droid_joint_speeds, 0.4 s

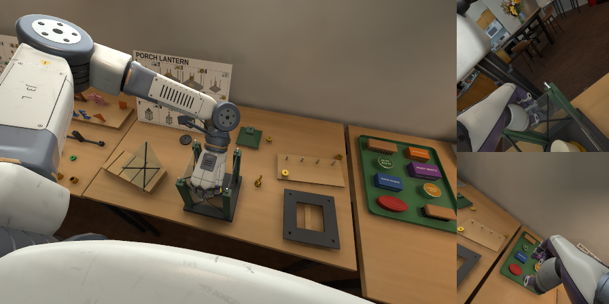R joints 86 101 -77 131 76 -65 35, 416 -407 1107, 0 0 -100, 100 -2 0, 22, tips 15 21 124, 15 73 125, 6 43 74, -10 40 66, -21 40 59. L joints 94 30 -122 106 128 -81 -124, 329 138 929, -14 0 -99, 99 -10 -14, 0, tips 16 -40 125, 23 -54 125, 7 -53 126, -10 -43 57, -22 -42 52. Torso joints 755. Base. Head 14 55. Camera 120 17 1456, 56 14 -82, 24 -97 0

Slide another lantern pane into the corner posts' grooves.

[0.00, 0.00, 0.00, 0.00, 0.00, 0.00, 0.00, 0.77, 0.000, 0.000, 0.000, 0.000, 0.000, 0.000, 0.000, 0.000, 0.000, 0.000, 0.000, 0.000, 0.000, 0.000, 0.000, 0.00, 0.00, 0.00, 0.00, 0.00, 0.00, 0.00, 0.83, -0.003, 0.051, 0.006, 0.004, -0.042, 0.004, 0.001, -0.042, 0.003, 0.000, 0.003, 0.005, -0.001, 0.000, 0.002, 0.000, 0.000, 0.000, 0.000, 0.00, 0.00]
